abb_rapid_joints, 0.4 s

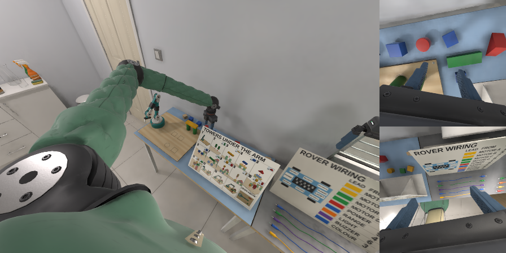R joints 73 61 -62 122 90 -106 60, 644 -302 1157, 0 0 -100, 0 -100 0, 110. L joints 89 46 -118 91 88 -62 18, 811 314 825, -1 0 -100, -47 -88 0, 61. Torso joints 753. Base. Head 33 44. Camera 133 44 1516, 60 39 -70, 55 -84 -1
T_ROB_R: MoveAbsJ [73.3,60.6,-61.8,122.3,89.8,-105.6,59.6], vmax, fine, tool0;
T_ROB_R: g_MoveTo 110.0;
T_ROB_L: MoveAbsJ [89.0,45.5,-117.7,91.3,88.2,-61.6,18.4], vmax, fine, tool0;
T_ROB_L: g_MoveTo 60.8;
Set_torso [753.4];
Set_base [0.0,0.0,0.0];
Set_head [33.1,44.0];

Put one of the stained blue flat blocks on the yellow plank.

T_ROB_R: MoveAbsJ [73.7,60.5,-61.6,122.2,90.3,-106.0,59.7], vmax, fine, tool0;
T_ROB_L: MoveAbsJ [88.1,42.2,-118.0,87.8,89.6,-60.2,34.9], vmax, fine, tool0;
Set_torso [747.9];
